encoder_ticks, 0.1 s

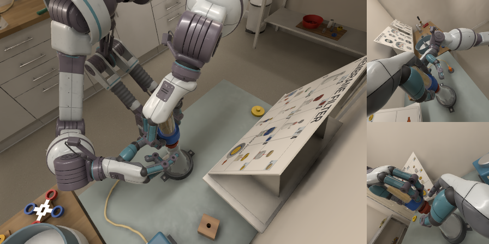R joints 27 34 36 112 98 -67 37, 611 -449 1019, 26 95 -18, 97 -26 0, 47, tips 22 12 153, 22 104 155, 9 54 93. L joints 130 -7 -90 72 116 -58 -27, 615 -418 1072, 0 0 -100, 20 98 0, 52, tips 21 -22 153, 30 -93 154, 6 -94 155. Torso joints 396. Camera 848 -641 1525, -37 47 -80, 86 51 -9
2353,2436,2461,3317,3161,1283,2464,47,22,12,153,22,104,155,9,54,93,3528,1968,1020,2869,3363,1390,1744,52,21,-22,153,30,-93,154,6,-94,155,396

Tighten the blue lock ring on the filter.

2356,2429,2457,3324,3161,1289,2470,47,22,12,153,22,104,155,9,54,94,3529,1968,1020,2869,3364,1390,1744,37,22,-39,150,29,-84,153,6,-88,153,396
